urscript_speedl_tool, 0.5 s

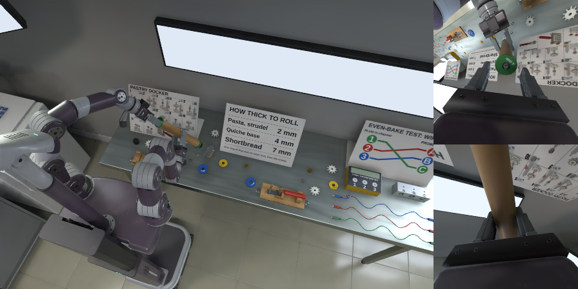R -215 1227 787, 14 -22 97, -85 47 23, 44. L -308 1065 762, 49 87 10, -61 25 75, 65. Base. Camera 1474, -2 86 51, 100 2 0

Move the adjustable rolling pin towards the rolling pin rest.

speedl(in_tool([0.004, -0.006, -0.001, 0.00, 0.00, 0.00]), a=5) # right
rq_move(165) # right
speedl(in_tool([-0.004, -0.006, 0.004, 0.00, 0.00, 0.00]), a=5) # left
rq_move(80) # left
set_base([0.001, 0.015, 0.031])
